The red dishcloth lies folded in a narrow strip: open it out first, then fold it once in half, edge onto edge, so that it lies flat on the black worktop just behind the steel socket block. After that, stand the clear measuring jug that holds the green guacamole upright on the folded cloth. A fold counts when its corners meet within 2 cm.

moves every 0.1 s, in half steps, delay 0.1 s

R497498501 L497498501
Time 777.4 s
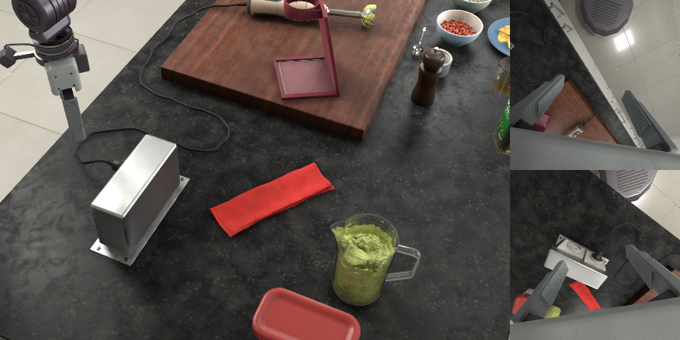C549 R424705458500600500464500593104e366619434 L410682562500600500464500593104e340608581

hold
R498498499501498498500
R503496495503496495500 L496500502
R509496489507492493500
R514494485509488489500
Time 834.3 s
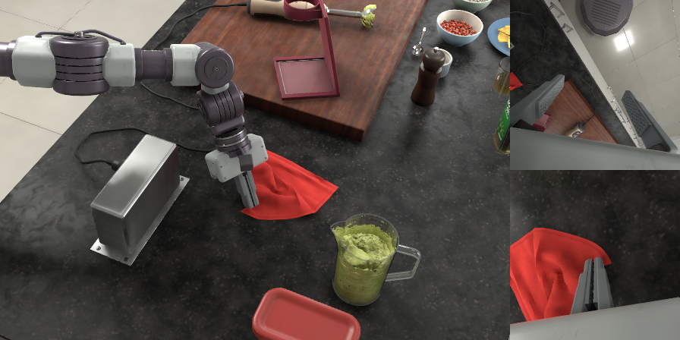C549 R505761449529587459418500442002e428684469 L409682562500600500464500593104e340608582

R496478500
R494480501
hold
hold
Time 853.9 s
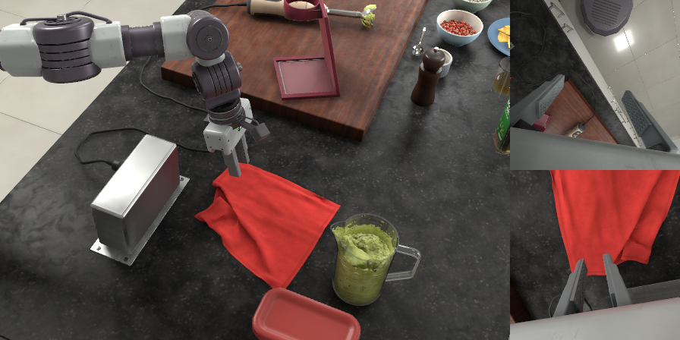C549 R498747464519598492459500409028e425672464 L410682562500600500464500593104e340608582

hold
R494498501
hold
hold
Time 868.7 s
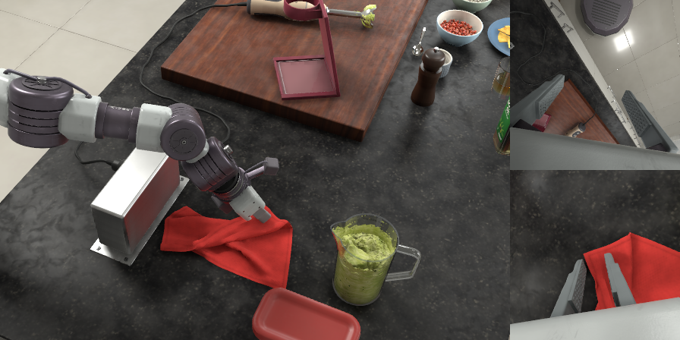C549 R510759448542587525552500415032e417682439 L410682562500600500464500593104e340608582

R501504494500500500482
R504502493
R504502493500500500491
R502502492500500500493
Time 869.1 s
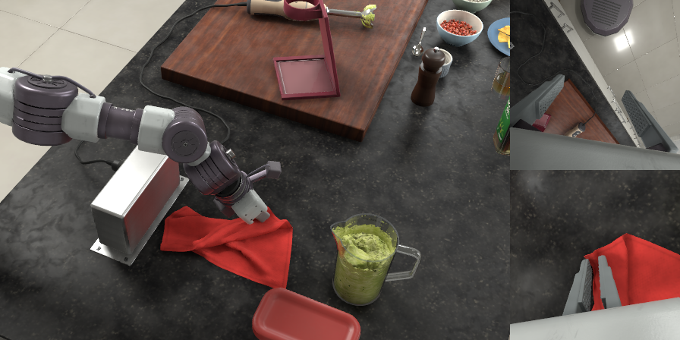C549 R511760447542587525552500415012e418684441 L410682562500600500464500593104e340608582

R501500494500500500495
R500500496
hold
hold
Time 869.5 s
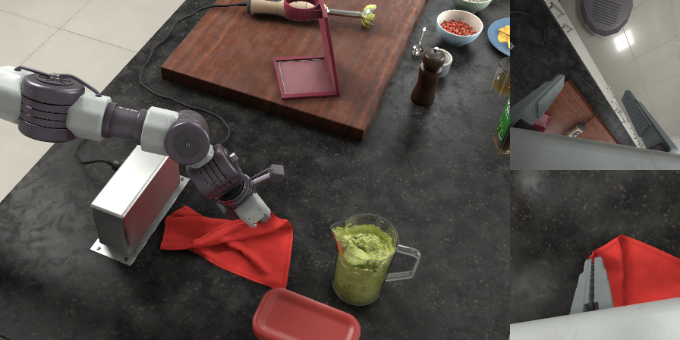C549 R512761446541587525552500415003e420685444 L409682562500600500464500593104e340608582

R497492501
R496482500
R496478502
hold
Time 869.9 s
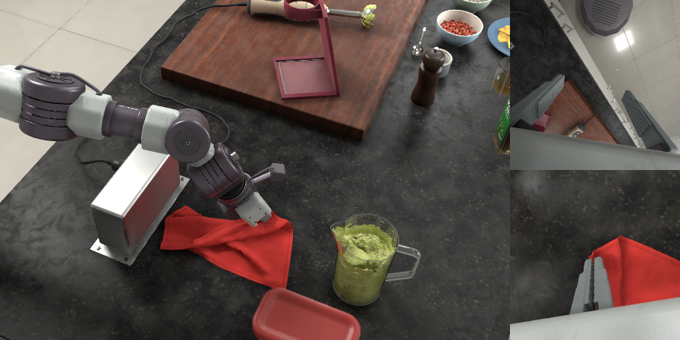C549 R512759445541587525552500415003e420685444 L410682562500600500464500593104e340608582

hold
hold
hold
R498476487504514498500
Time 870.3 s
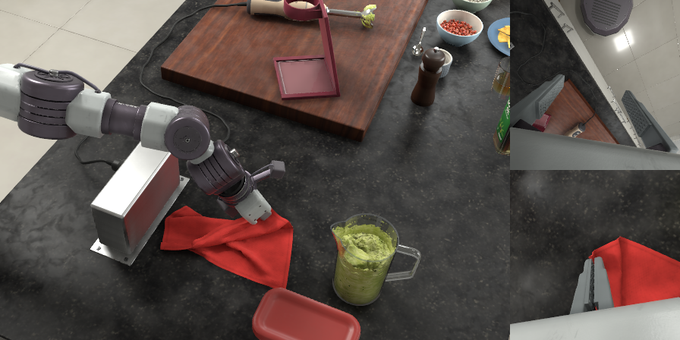C549 R512758445541587525552500415003e420684444 L409682562500600500464500593104e340608582

R501456472508528495500
R503442462509536494500
R502446459508536495500
R506452457508536495500
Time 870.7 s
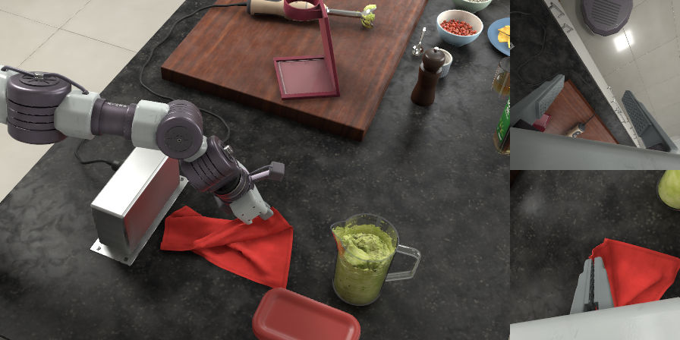C549 R513752441547585522538502408003e417681439 L410682562500600500464500593104e340608582

R506458452508534495500
R506466448509534494500
R506476440507536493500
R506488438507536493500
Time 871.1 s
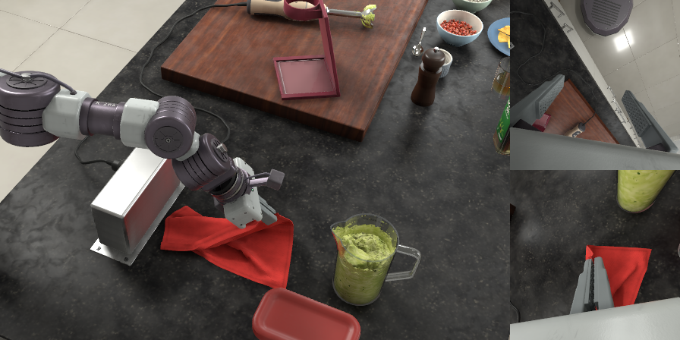C549 R516743429555582513512508401003e415678435 L410682562500600500464500593104e340608582

R506500440508536495500
R506514445507534493500
R507526450505534491500
R503538453508536491500
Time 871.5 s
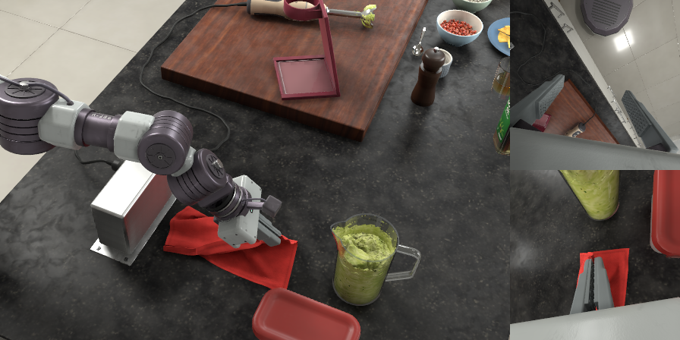C549 R518744417561579503488513401003e414681434 L410682562500600500464500593104e340608582

R502542459507536493500
R498548466507536493500
R499548476506532494525
R496532491498522499500
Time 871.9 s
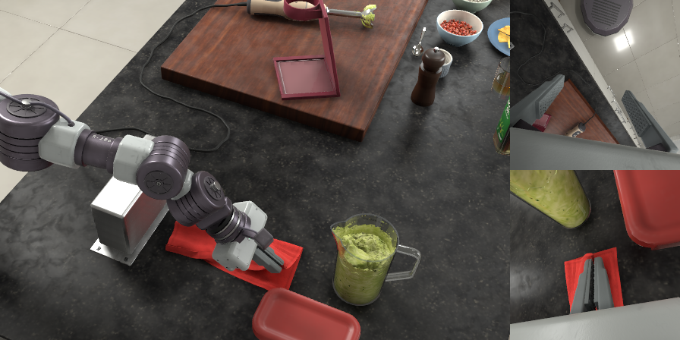C549 R519754409564576491465519408003e413687431 L410682562500600500464500593104e340608582

R499510506489508503500
R499496513482502506500
R496494514480500506500
R496494514480500506500
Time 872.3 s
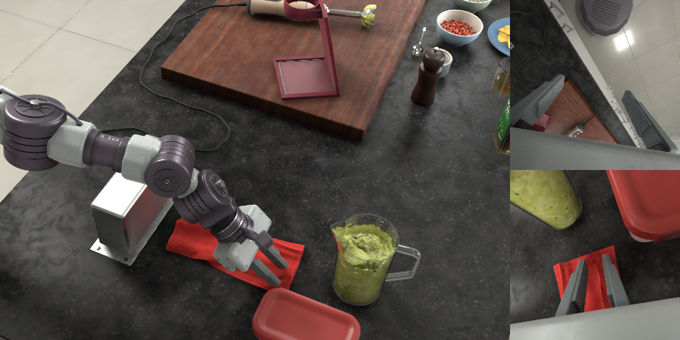C549 R519757409561577481459511410028e415690434 L410682562500600500464500593104e340608582

R495496509482500506500
R491500495490500505500
R483502478
R479502469499500502500
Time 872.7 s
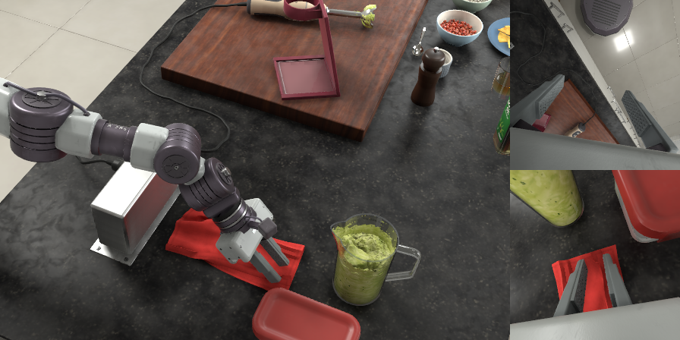C549 R519757409558577474458500409028e417689437 L410682562500600500464500593104e340608582

R480494471501500503500
R488464497500498500500
R498434534
R505432569498494496500
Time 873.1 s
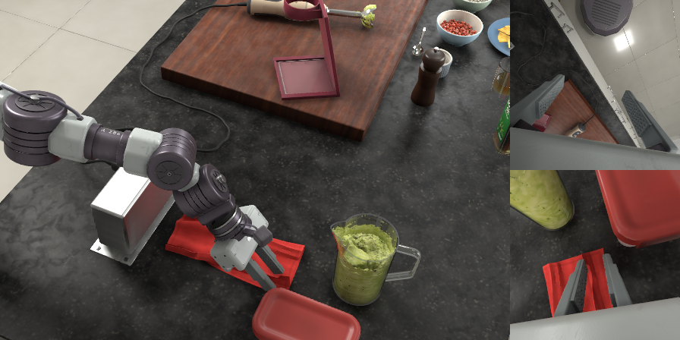C549 R517754406558577474459500409028e415688435 L410682561500600500464500593104e340608582

R509450592496492495503
R514472603497490493500
R520482604499488494500
R526492603499486497500
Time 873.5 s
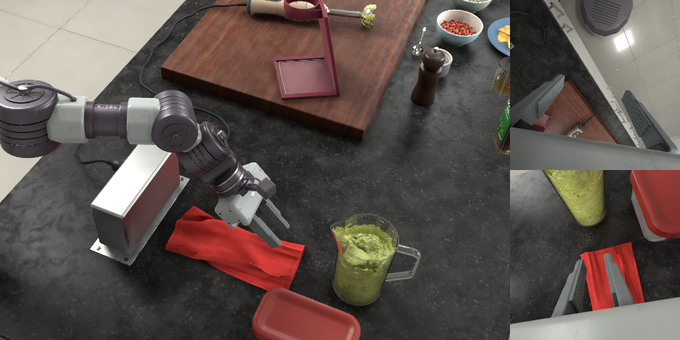C549 R519745421562575475463500407031e414682433 L409682562500600500464500593104e340608582

R527500597500488500500
R517502567500492500500
hold
hold
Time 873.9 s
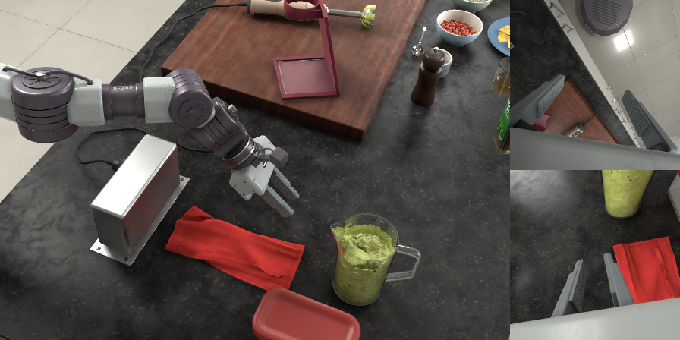C549 R525745439564574480471499404031e419682442 L410682562500600500464500593104e340608582

hold
hold
hold
R498496503
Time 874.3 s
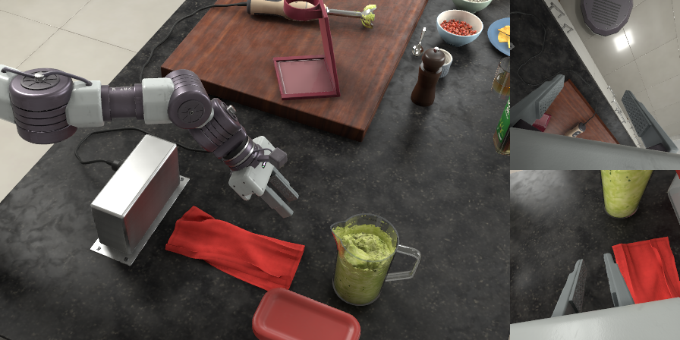C549 R525745439564574480471500404031e419682441 L409682561500600500464500593104e340608582

R501496503
hold
hold
hold
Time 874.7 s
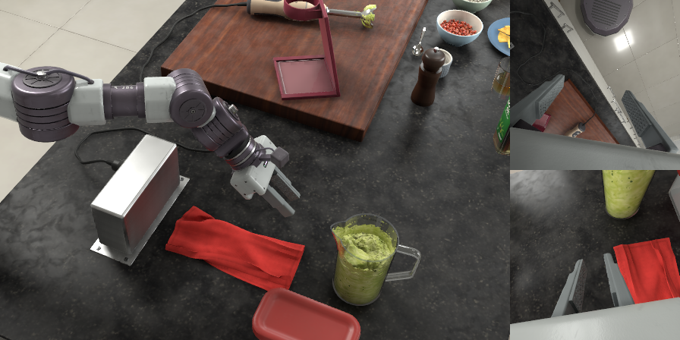C549 R525745439564574480471500404031e419682442 L410682562500600500464500593104e340608582

R470504491503500507491
R446512481505502515483
R431516471506504518500e482492468
R432518472506504518483e482492472
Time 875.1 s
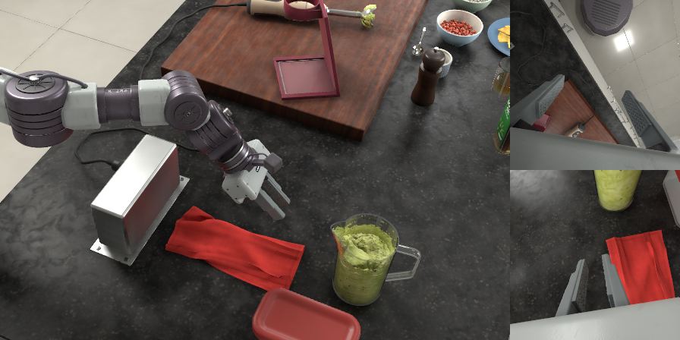C549 R519747437559578481470500405021e417681439 L410682562500600500464500593104e340608582

R431520471506502518500
R434522473506502518500
R452534482503502514500
R473546490502502508500
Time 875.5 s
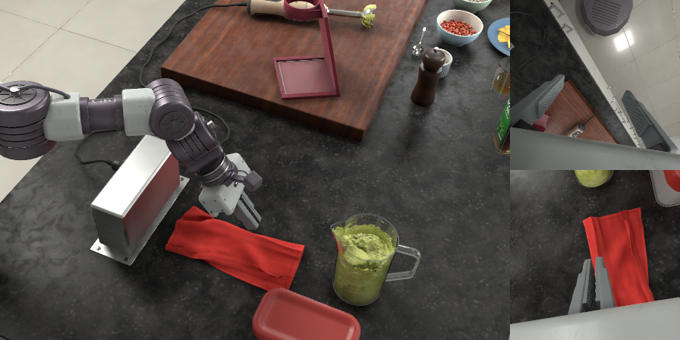C549 R506751431550585484469500405005e412680431 L409682562500600500464500593104e340608582

R489544498
R494530501
R496514502500500500497
R496506502
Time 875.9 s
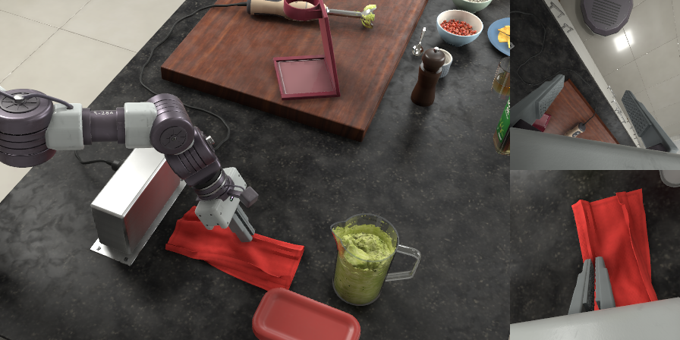C549 R505759430548586484468500405005e412684430 L410682562500600500464500593104e340608582

R502502513
R508500526500500500507
R515498537
R518498544
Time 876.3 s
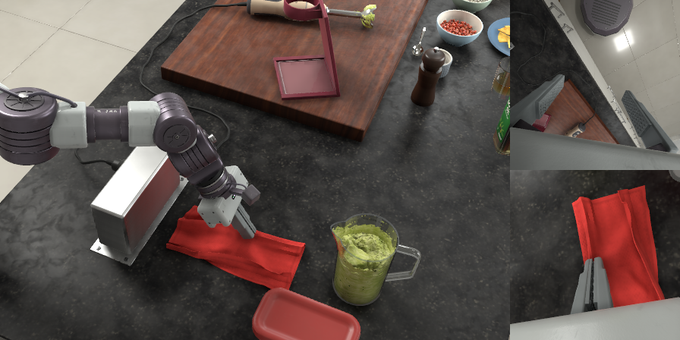C549 R506760433547586484468500405004e413684432 L409682562500600500464500593104e340608582

R521498550
R520498552
R521498553
R522498556
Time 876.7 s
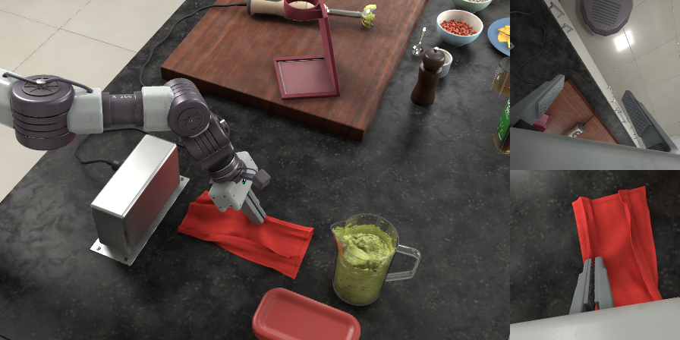C549 R511760443547587484468500405004e418685440 L410682562500600500464500593104e340608582

R522498556
R523498554
R521498550
R518498547
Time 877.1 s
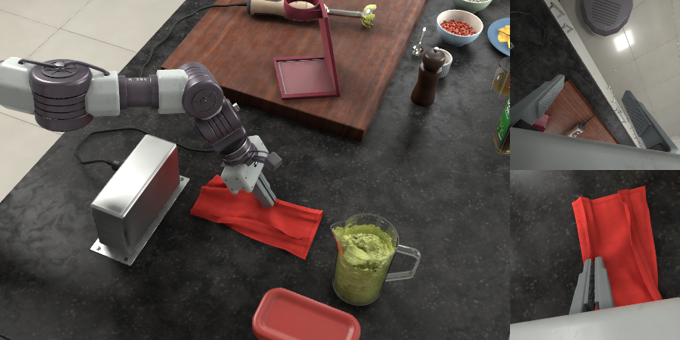C549 R515760452547587484468500405004e423685451 L410682562500600500464500593104e340608582

R515498540
R511496532
R505486519
R499470506501500498517
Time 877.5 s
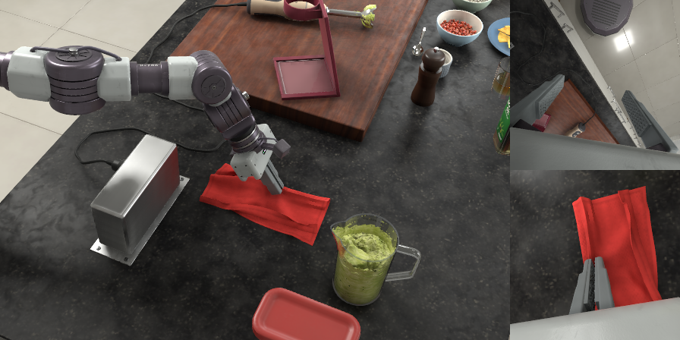C549 R520760461547587484468500405004e426686462 L410682562500600500464500593104e340608582

R502444489500502496500
R506428475498502492521
R522438450493504484500
R536464426491508476510
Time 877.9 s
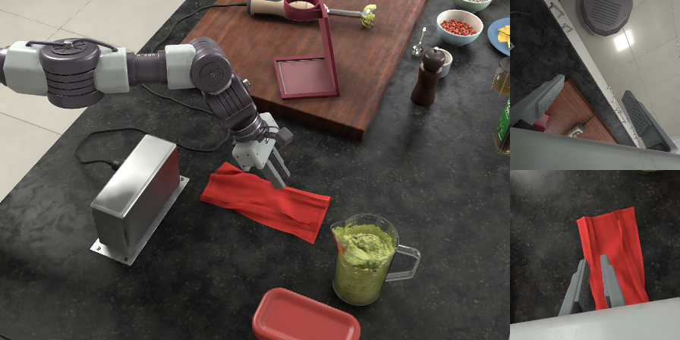C549 R522750458551585483467500406024e426682461 L409682562500600500464500593104e340608582

R545484412492510471500
R544488414492508471500
R526490443493504481500
R506492478496502491500
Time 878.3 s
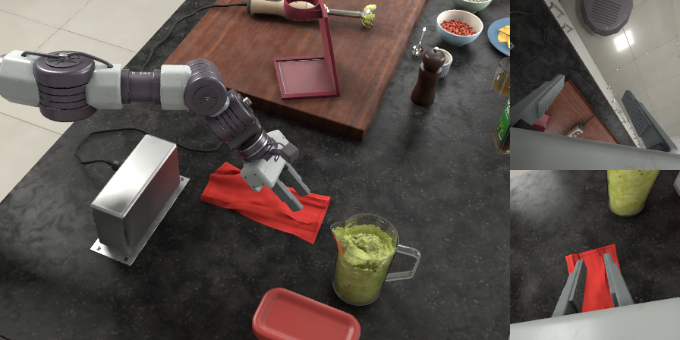C549 R531746441563573475462501408030e424683455 L410682562500600500464500593104e340608582

hold
hold
hold
hold
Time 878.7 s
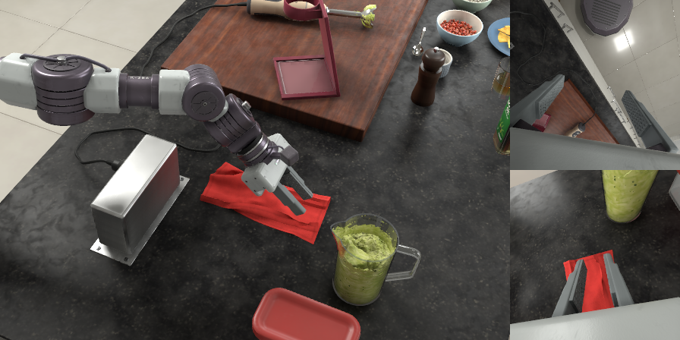C549 R531746440565572474461501408030e424684453 L409682562500600500464500593104e340608582

hold
R494500501
hold
R493498500
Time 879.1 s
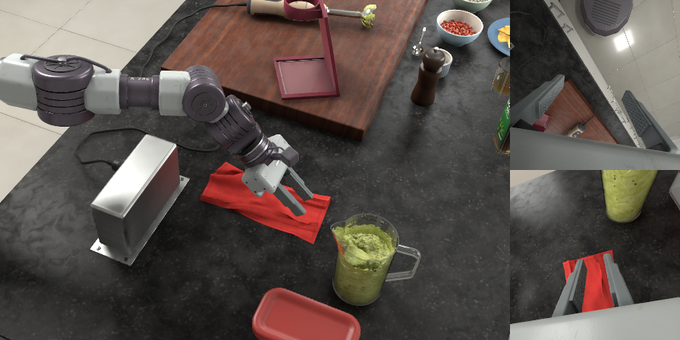C549 R531746440565572474461501408030e424684453 L410682562500600500464500593104e340608582

hold
hold
hold
R508512498496498491500
